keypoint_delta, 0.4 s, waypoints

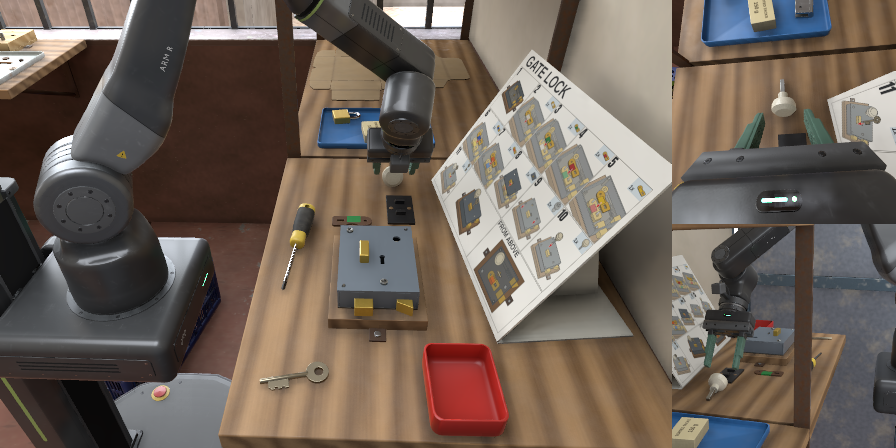R 107 480 822, 2 81 59, 100 0 -3, 56. Camera 537, -1 60 80, 100 1 0

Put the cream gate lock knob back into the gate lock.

R501535526500499499500499500
